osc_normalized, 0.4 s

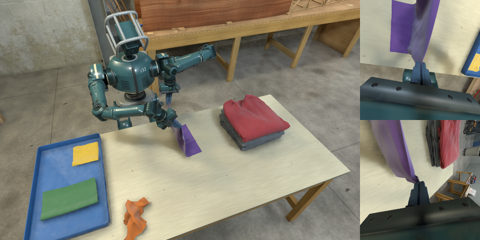R 537 156 1077, 6 68 -73, 0 73 68, 2. L 326 159 1080, 15 -16 -98, 0 -99 16, 2. Base. Camera 1324 -112 1938, -67 23 -70, 33 94 0

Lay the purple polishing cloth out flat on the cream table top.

[0.002, -0.116, -0.149, -0.047, 0.017, 0.023, 1.00, -0.001, -0.120, -0.147, 0.077, 0.030, -0.014, 1.00, 0.000, 0.000, 0.000]
